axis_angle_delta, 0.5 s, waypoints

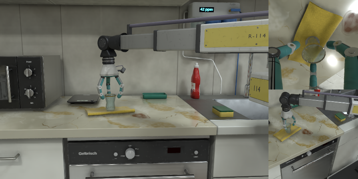R 614 -493 985, -4 4 -100, -18 98 4, 71, tips 0 -43 147, 37 22 147, -38 22 147. Camera 560 598 1192, -6 -99 -16, -100 6 0

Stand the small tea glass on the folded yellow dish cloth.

position: 0.0 0.0 5.8; rotation: -0.59 -0.80 0.05 0.1; gripper: 7.1; thumb: 0.0 0.0 0.0; index: 0.0 0.0 0.0; middle: 0.0 0.0 0.0
